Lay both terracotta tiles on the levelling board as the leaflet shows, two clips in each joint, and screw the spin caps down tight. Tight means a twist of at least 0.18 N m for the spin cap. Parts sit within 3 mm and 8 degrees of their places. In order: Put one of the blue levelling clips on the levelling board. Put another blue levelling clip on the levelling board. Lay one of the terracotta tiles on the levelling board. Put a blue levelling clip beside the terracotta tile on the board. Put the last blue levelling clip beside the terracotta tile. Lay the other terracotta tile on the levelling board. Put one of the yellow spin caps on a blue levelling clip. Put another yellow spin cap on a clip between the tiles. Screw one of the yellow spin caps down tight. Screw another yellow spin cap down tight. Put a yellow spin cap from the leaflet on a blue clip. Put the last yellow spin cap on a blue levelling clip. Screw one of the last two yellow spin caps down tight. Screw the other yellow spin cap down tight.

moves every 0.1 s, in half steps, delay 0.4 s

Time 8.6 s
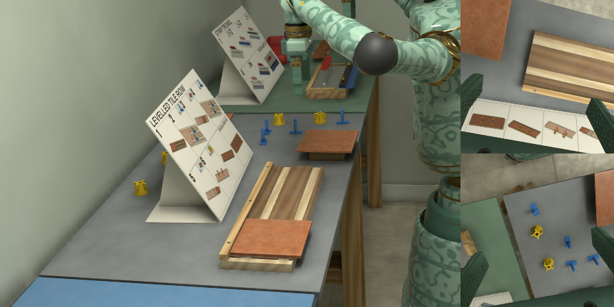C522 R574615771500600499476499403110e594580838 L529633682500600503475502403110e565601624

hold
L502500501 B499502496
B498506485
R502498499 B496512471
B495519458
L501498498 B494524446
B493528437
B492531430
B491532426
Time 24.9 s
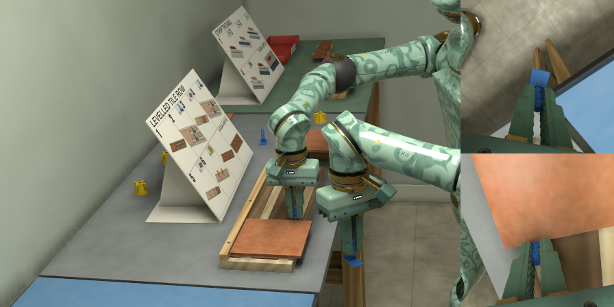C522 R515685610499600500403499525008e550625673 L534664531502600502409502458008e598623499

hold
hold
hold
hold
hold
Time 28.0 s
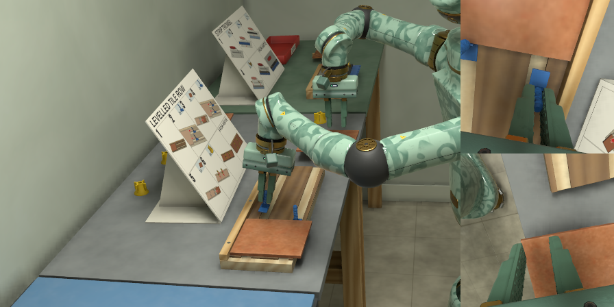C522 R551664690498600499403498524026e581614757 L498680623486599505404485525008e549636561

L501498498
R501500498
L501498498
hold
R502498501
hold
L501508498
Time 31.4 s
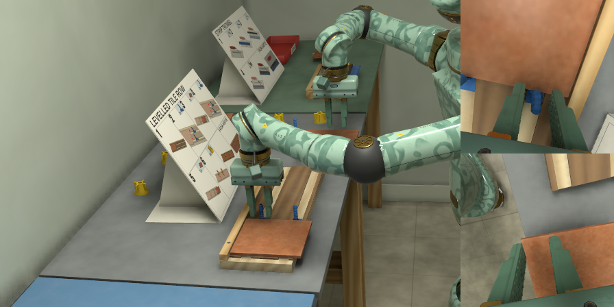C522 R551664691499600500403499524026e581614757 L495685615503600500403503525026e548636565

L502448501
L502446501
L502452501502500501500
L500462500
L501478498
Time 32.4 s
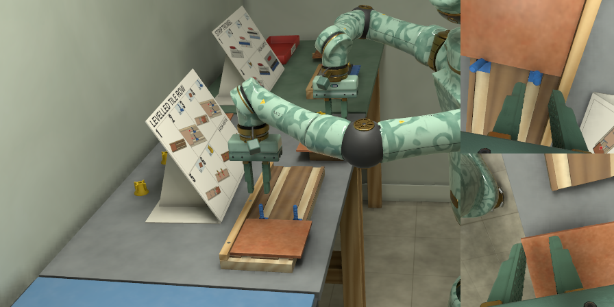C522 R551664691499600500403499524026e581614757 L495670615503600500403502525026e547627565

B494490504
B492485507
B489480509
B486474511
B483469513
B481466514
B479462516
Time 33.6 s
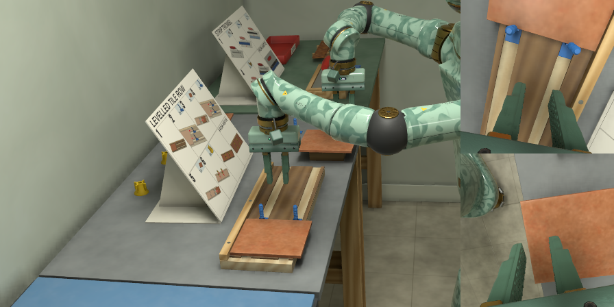C522 R559664705499600500402499519026e584614773 L508670626503600501402503519026e563627579

B474452520
B474452520
B475453520
B476456519
B477458517
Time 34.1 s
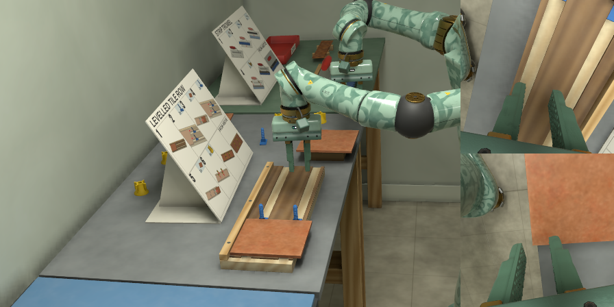C522 R567664723499600500401499511026e588614793 L522670641503600501401502512026e580627598

B479461516
B481464515
B483468513
B485473511
B487478510
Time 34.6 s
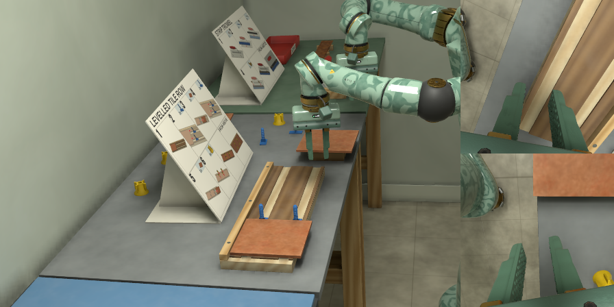C522 R573664742499600500400499504026e589614813 L535670656503600501400502505026e596627618

B490483508
B493488505
B497493502
hold
hold
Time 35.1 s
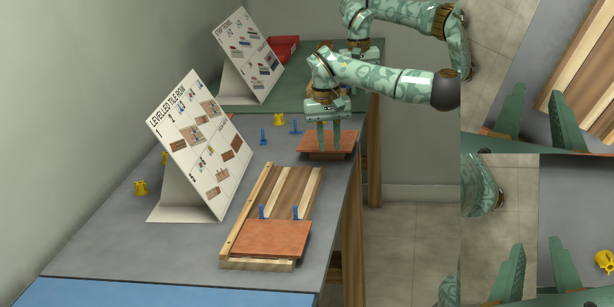C522 R577664754499600499400499500026e590614826 L542670667502600501400502500026e605627631

hold
hold
hold
hold
L505498506503486505500
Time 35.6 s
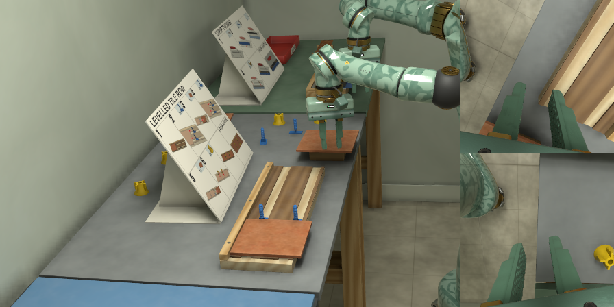C522 R577664757499600500400499499026e589614829 L543671669503600501400503499026e607627634

L510498514505470512500
L514496517506464514500
L514496517507464512500
L512496516509464511500
L511496518509464511500
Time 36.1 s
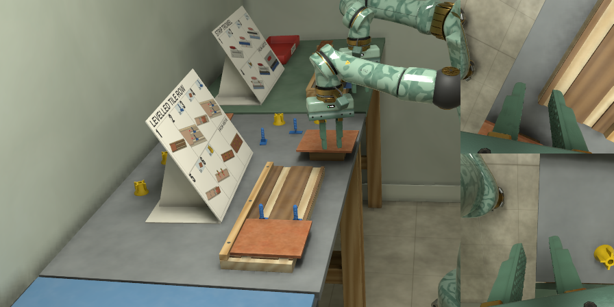C522 R577664757499600500400499499026e589614829 L544670670501600502400501496026e607627633

L513496519511464512500
L516494517511464512500
L516494517511464512500
L515494519514466510500
L515494519514466510500
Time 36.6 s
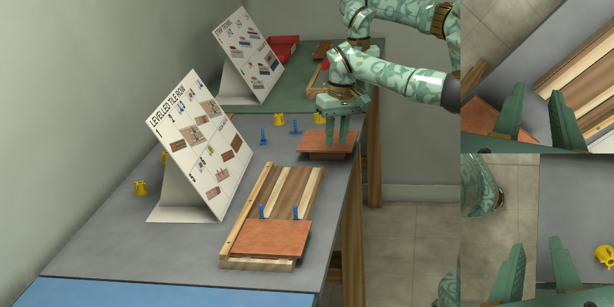C522 R577664757499600500400499499026e589614829 L547670674489599506406492466026e610628626

L515494519514466510500
L515492519516466509500
L515494519518466510500
L515494519518466510500
L515494519518466510500
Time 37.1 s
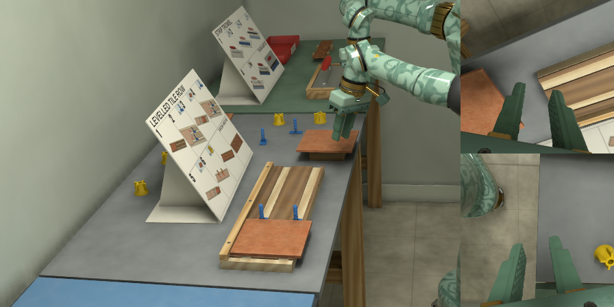C522 R577664757499600500400499499026e589614829 L551668679474596511427488433026e613627621

L516494517518468510500
L515494519520468508500
L515494519520468508500
L517496520522468509500
L517496520523470507500
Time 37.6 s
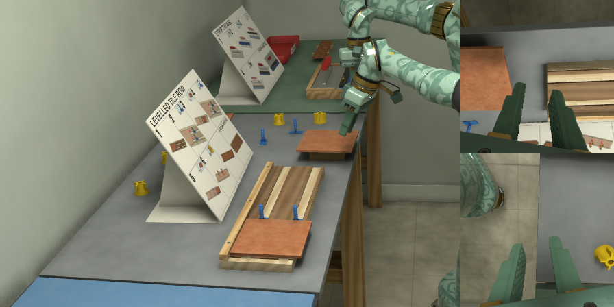C522 R578664757499600500400499499026e589614829 L555667684461591515453494412026e615627618

L517494520523470507500
L515492519525470508500
L514494521525470508500
L515496519525472508500
L515496519525472508500
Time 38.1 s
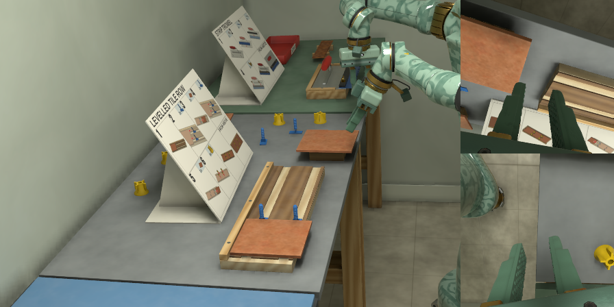C522 R578664757499600500400499499026e589614829 L559666689449584519481510402026e617629616

L515496519527472506500
L517496520529474507500
L515496519529474507500
L515498519529474507500
L514498521530476505500
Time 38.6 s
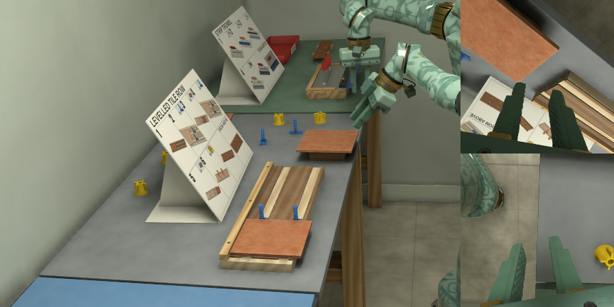C522 R578664757499600500400499499026e589614829 L563665694438575521506531405026e617632615

L514498521530476505500
L515498519530476505500
L515500519532476505500e504546516
L515500519532478505500e510570522
L513502519532480505500e517590528
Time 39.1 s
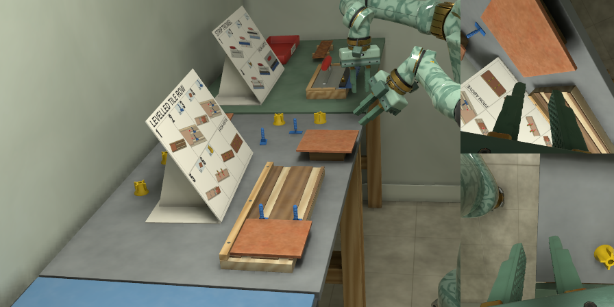C522 R578664757499600500400499499026e589614829 L567665699428565524525556421026e617638617

L511504518534480506500e525600535
L511506518534480506500e536604540
L511506518534480506500e545600545
L509508517534482504500e551592545
L506510514532484504500e552580541
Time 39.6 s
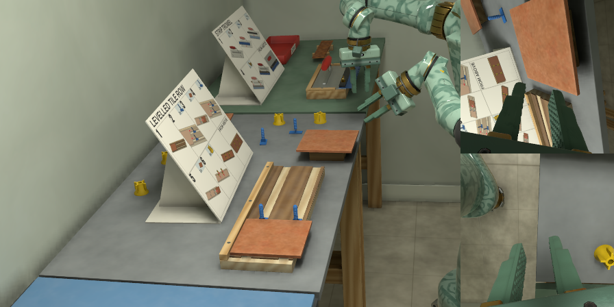C522 R578664757499600500400499499026e589614829 L571665705420555526536577447026e619653622

L505510512528486504500e548562533
L504506507517492505500e530536518
hold
L501500498500500500500
hold
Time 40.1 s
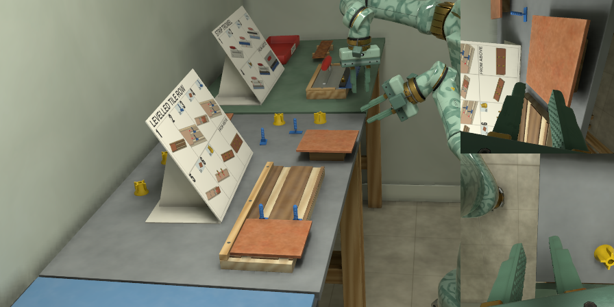C522 R578664757499600500400499499026e589614829 L573667709414544527539590481026e630678633

hold
hold
hold
L499500502
hold
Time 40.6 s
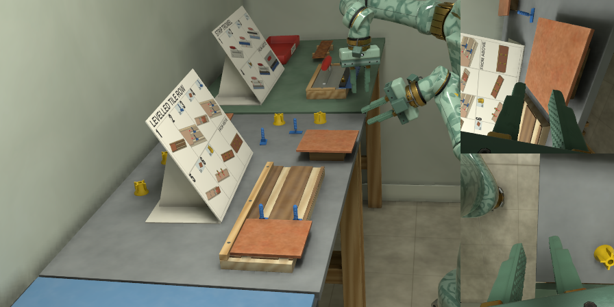C522 R577664757499600500400499499026e589614829 L573668710413540527539592489026e634683635

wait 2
L496524501e524518505
L489548503500498500500e545536511
L485562502e554540514
L484562504e552538516
L482552505e538530518
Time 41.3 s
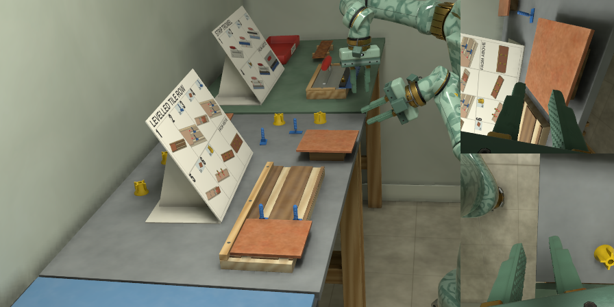C522 R578664757499600500400499499026e589614829 L573668710412540527538592489026e634683635

L477538508e525520522
L472526508e515514526
L472518508e509512526
L484508506
L496502501
